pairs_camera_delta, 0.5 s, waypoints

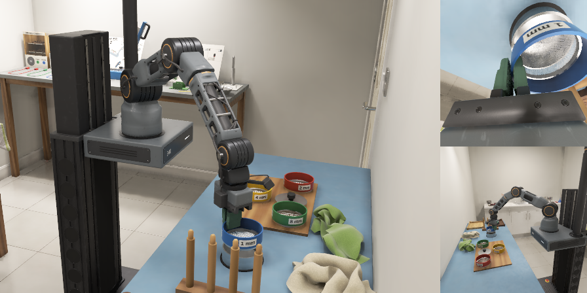R 29 194 1174, -4 94 34, 56 30 -77, 6. Base. Camera 656, 4 -94 -33

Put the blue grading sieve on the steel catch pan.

position x=+2 y=+8 z=+3 rotation rx=-0.3 ry=+0.0 rz=-0.1 grip=-6 | base forward=+0 left=+0 turn_left=+0.0
